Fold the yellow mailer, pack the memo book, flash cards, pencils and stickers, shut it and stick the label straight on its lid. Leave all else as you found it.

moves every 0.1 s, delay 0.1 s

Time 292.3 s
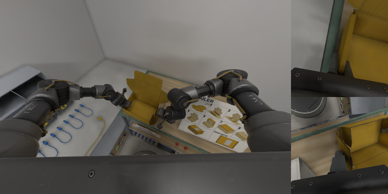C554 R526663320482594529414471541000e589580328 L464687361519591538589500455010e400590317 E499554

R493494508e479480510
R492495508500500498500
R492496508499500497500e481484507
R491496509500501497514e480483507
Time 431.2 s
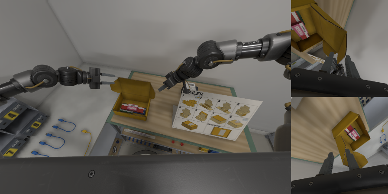C555 R525622350452586517440482422034e613537319 L451609357580547537515424563032e354569283 E499554

R499504505509484496500 L464503502488505515500
R499505505509484496504 L465505504487505515505
R500505505509483496500 L472509511488504515500
R500504505509483496504e493496503 L483514520489504513507
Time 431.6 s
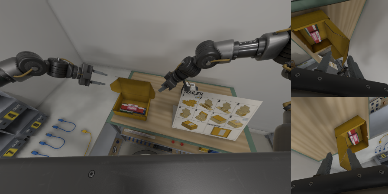C555 R525623352453587517459495409042e611537320 L437610358572565524532438572045e356561288 E499554

R499504505509484495500 L490518526490504513500
R499504506509484496504 L492519529490504512505
R499505505509483496500 L492520528491504513500
R499505504509483496504 L494519526491504512500
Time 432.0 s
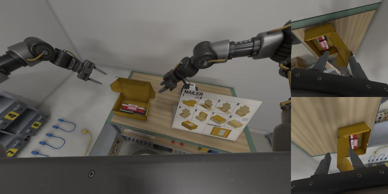C555 R524625354454587517480509402050e608536321 L433617368562578511544455577057e369556304 E499554

R499504504509484496500 L502517519493503510500
R500504504509484496504 L510516513494502508500
R500504505509484495500 L516517509495502507500
R500504504508484496500 L516515507496502507500
